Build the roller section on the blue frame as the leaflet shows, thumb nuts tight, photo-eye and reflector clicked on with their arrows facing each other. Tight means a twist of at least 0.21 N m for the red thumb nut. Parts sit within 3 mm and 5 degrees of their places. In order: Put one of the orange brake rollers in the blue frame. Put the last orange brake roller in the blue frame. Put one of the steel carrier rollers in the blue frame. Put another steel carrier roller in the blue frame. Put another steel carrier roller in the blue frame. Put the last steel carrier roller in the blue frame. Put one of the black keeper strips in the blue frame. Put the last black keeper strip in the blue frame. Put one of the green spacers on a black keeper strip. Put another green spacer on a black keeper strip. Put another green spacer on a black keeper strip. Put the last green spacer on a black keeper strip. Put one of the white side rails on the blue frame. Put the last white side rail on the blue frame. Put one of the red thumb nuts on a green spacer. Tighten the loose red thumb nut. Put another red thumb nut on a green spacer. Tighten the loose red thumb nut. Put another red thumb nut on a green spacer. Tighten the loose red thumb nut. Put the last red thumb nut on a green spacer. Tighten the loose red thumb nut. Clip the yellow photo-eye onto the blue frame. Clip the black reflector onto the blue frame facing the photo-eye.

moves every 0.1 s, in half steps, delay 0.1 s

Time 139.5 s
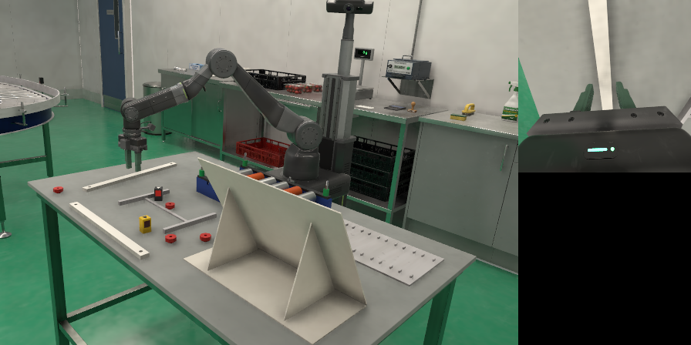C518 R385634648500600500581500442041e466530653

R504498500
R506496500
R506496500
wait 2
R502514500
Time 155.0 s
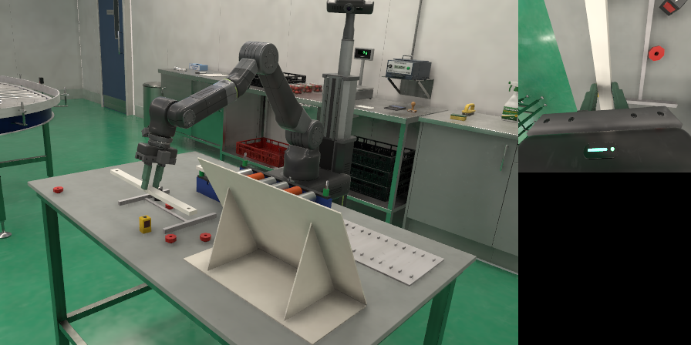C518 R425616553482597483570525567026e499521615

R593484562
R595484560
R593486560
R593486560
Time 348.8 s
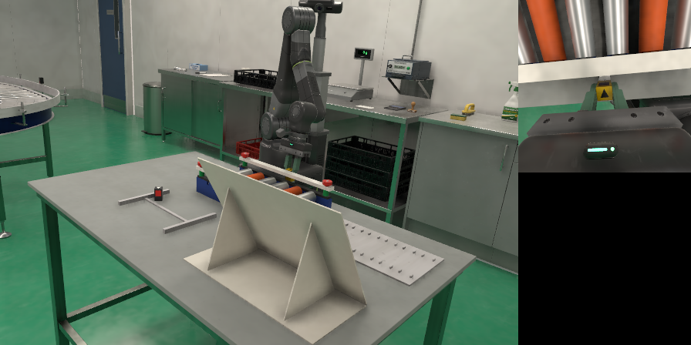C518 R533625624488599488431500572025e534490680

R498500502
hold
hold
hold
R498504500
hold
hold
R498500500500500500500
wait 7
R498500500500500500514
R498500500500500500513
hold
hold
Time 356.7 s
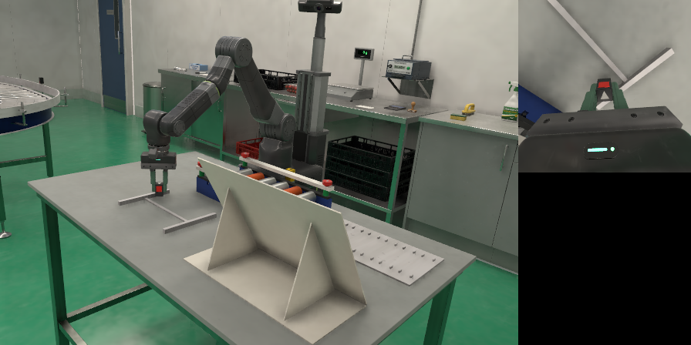C518 R421633594500600500401500489025e478519642

R528474493500470500500
R534482490500464500500
R537486488500462500500
R537486488500462500500
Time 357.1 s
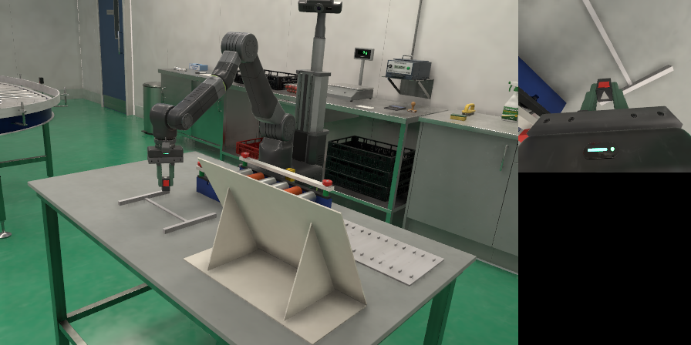C518 R428628592500600500406500467025e482515643

R535486488500462500500
R536488490500462498500
R536488490500462498500
R536486490498462500500
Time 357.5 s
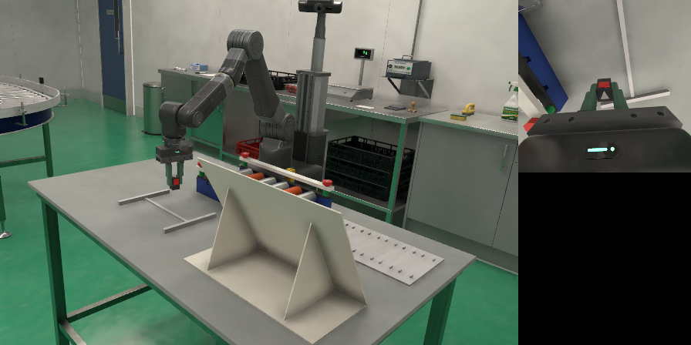C518 R435625589501600500419501441025e487513643

R535484488498462500500
R536486490500462500500
R536488490500462500500
R535486488500462500500
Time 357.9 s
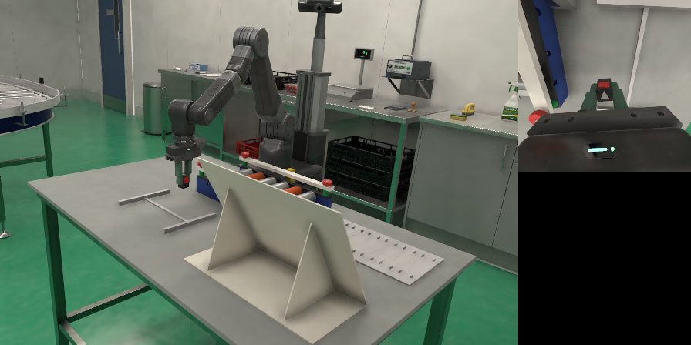C518 R443622587501600500440500420025e492510644

R535486488500462500500
R536488490500462500500
R536488490500462500500
R536486490500462500500
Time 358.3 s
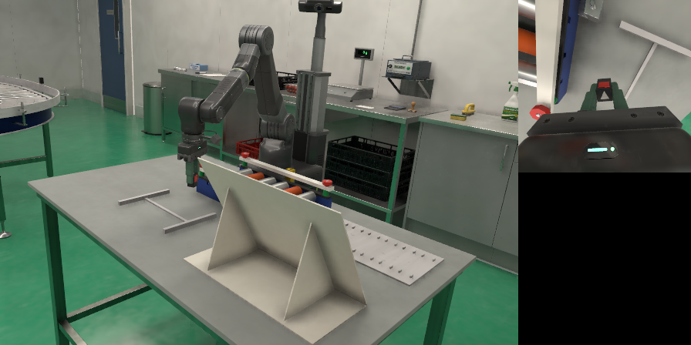C518 R451620584500600500466500406025e496509644

R538486490500462500500
R536486490498462500500
R535486488498462498500
R535486488500462498500
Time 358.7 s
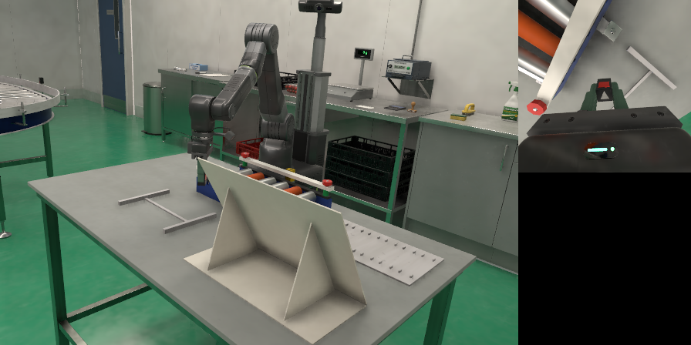C518 R459617581500600500495500400025e501507645

R536486490500462500500
R536486490500462500500
R536486490500462500500
R536488490500462500500
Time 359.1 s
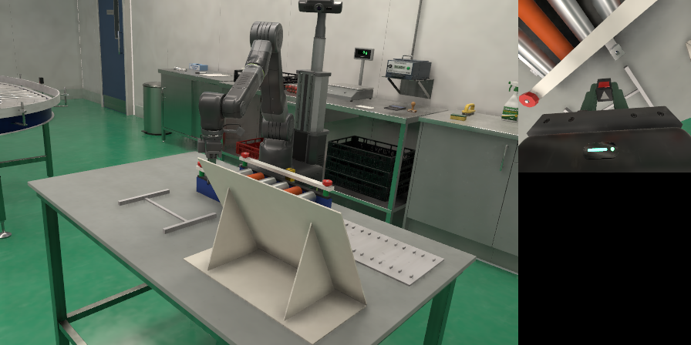C518 R467614578500600500524500403025e505506646

R536486490500462500500
R536486490500462500500
R533486488498462500500
R534488490498464498500
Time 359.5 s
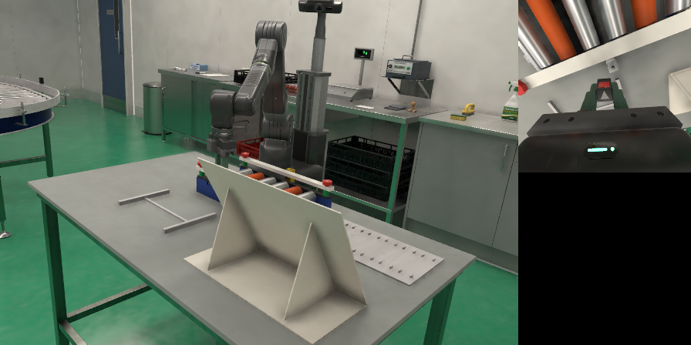C518 R474612576500600501551501414025e509505646

R530494493500468498500
R524502495500476500500
R514514497500486500500
R506522502500494500500
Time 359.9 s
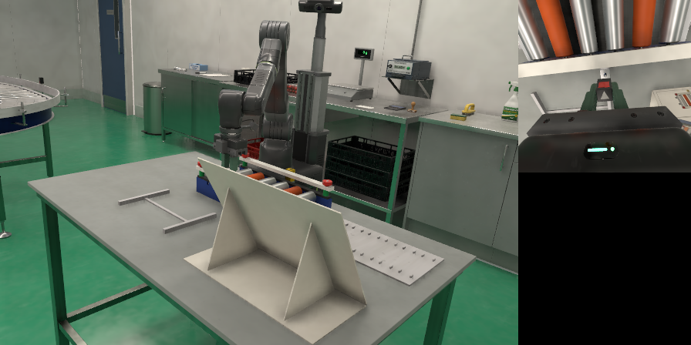C518 R480612574500600500568500427025e512504646

R502516502
hold
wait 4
R498498504
hold
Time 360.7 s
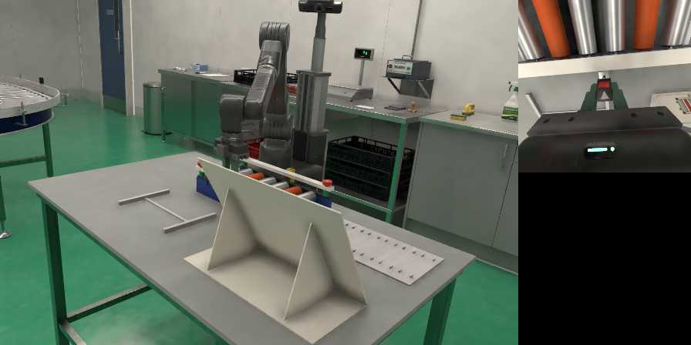C518 R481615573500600501569500428025e512505644

hold
hold
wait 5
R500512504
R500526504498500502500
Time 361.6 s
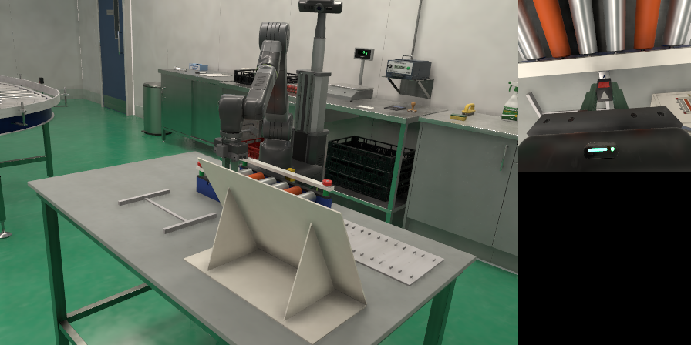C518 R480615574500600500569500428025e512505644

R498528502
R500524502
R500518502
R500514504
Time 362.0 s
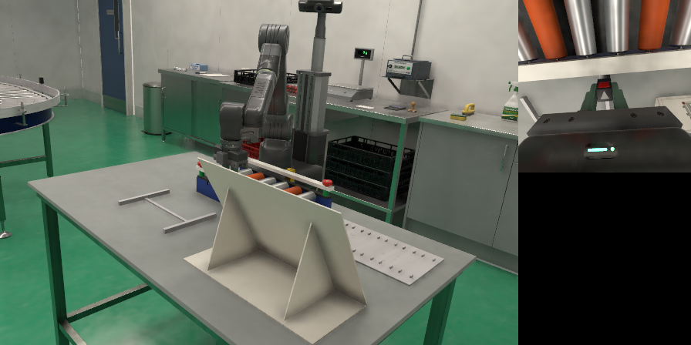C518 R480621574499600500569500428025e511507642

R500514504
R500516504
R500514502
R500510502
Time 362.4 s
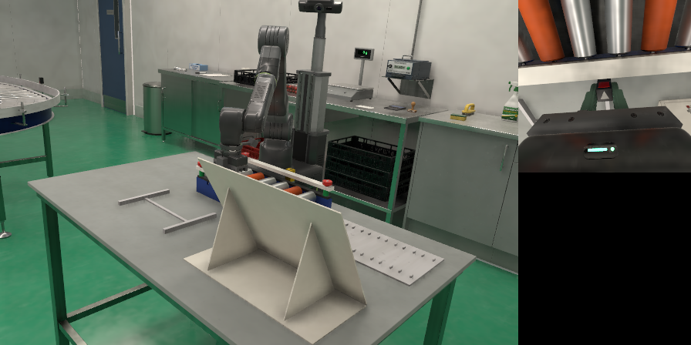C518 R480625574499600500569500428025e511508640

R500506502
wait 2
R500502504
R500498504
hold
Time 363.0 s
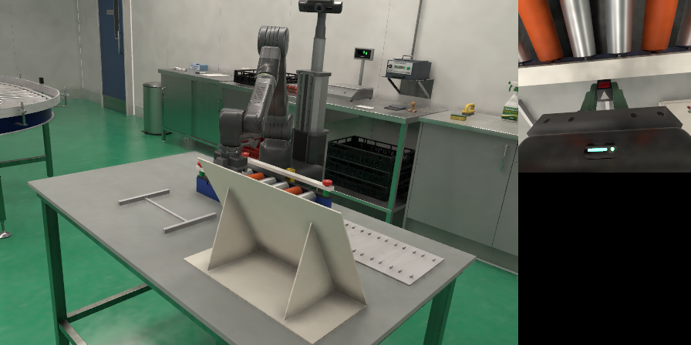C518 R480625574500600500569500428025e511509639

hold
R500500504
R500502504
hold
hold
R500498502500500500500
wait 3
R500498502500500500514
R500498502500500500513
hold
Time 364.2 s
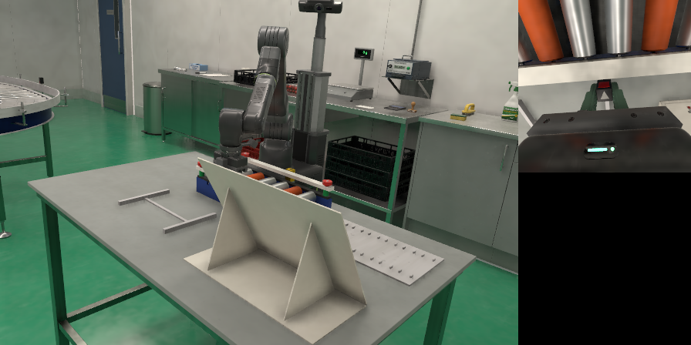C518 R480625574500600500569500428025e511509639

hold
hold
hold
R500492504
R500478504
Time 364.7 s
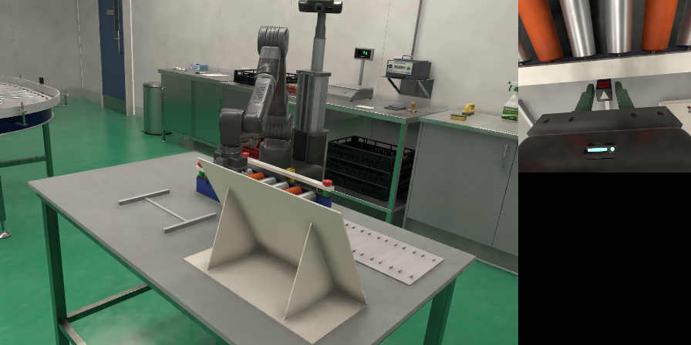C518 R480625573500600500569500428038e511509639

R500458504
R500434504
R496416506
R492408510
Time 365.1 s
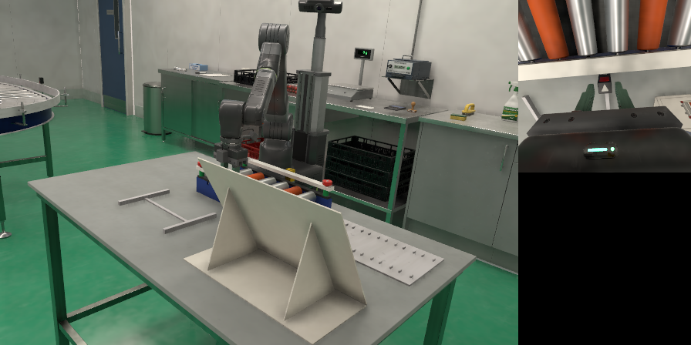C518 R480617574500600500569500428038e512506644

R487408517
R481410523
R477418527500500500540
R477432525500500500540
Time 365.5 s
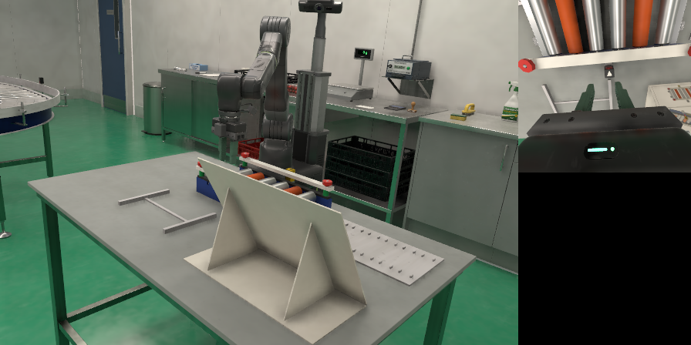C518 R477597577500600500569500428038e512500654

R483452521500500500540
R489478515500500500540
R494496508500500500528
R498502504
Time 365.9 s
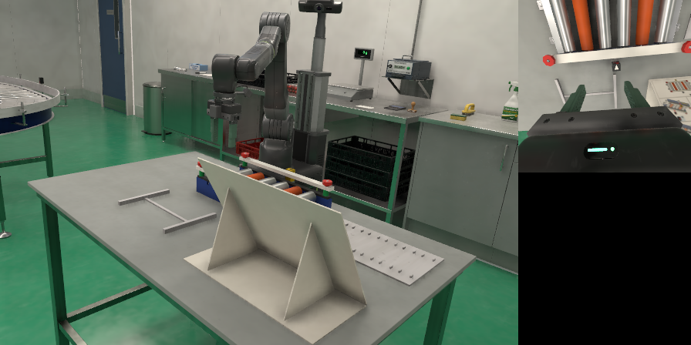C518 R473586581500600500569500428079e512497659

hold
hold
hold
hold
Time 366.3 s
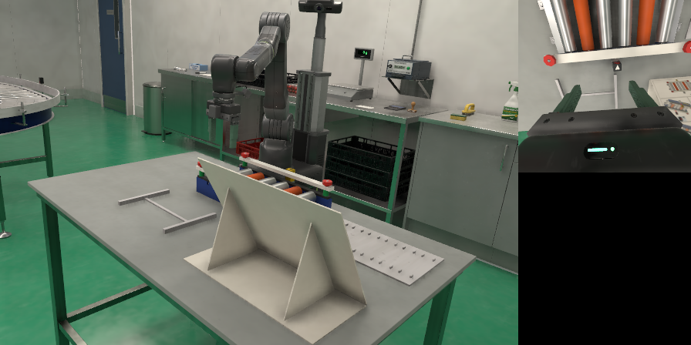C518 R473587581500600500569500428089e512497659

hold
hold
hold
hold
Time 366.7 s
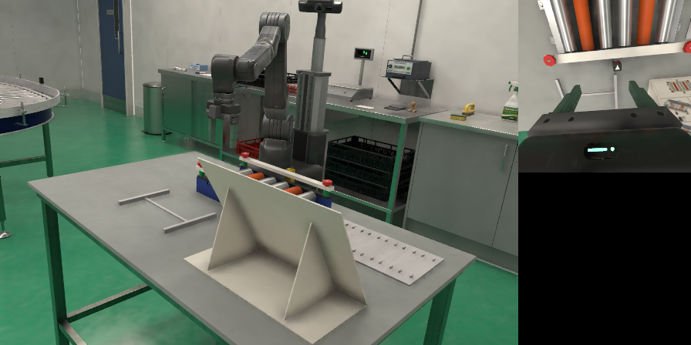C518 R473587581500600500569500428089e512497659

hold
hold
hold
hold
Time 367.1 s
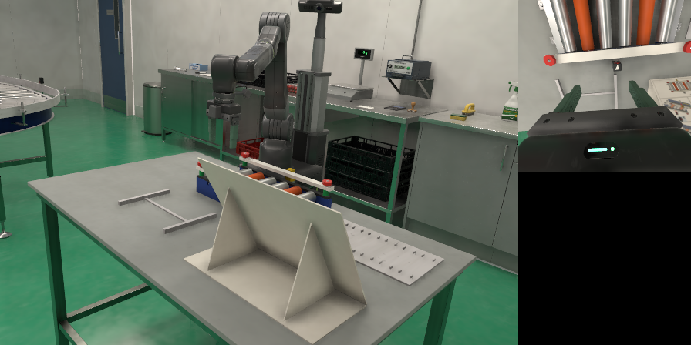C518 R473587581500600500569500428089e512497659

done
